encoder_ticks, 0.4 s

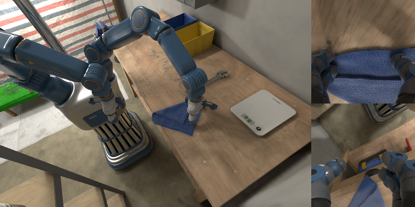R joints -38 43 5 99 -22 55 -89, 380 120 105, 0 0 -100, -84 54 0, 50, tips 0 -37 116, 16 35 118, -15 35 117. L joints 40 45 25 75 133 -57 -57, 536 444 24, 8 8 -99, 55 -84 -2, 82, tips 0 53 116, 15 -52 118, -14 -53 117. Torso joints 160. Camera 825 170 642, -58 18 -80, 47 87 -14
1613,2535,2106,3172,1793,2672,1034,50,0,-37,116,16,35,118,-15,35,117,2499,2556,2333,2900,3567,1394,1400,82,0,53,116,15,-52,118,-14,-53,117,160

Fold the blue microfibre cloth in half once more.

1614,2536,2106,3171,1794,2672,1034,50,0,-37,116,16,36,118,-15,35,117,2460,2539,2302,2954,3566,1409,1564,83,0,54,116,15,-52,118,-16,-50,118,160
